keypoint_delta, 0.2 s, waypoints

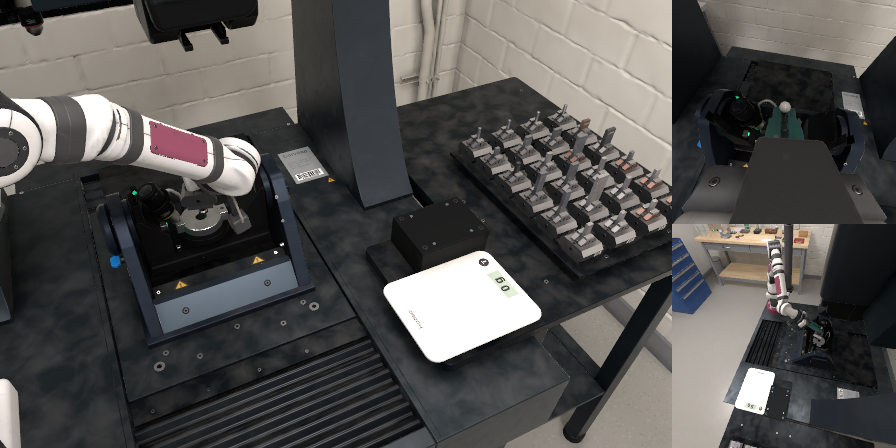R -226 552 707, -42 58 70, 86 0 51, 7. Camera 749, 0 69 73, 100 0 0

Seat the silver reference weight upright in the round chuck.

R493518512506500504493500497
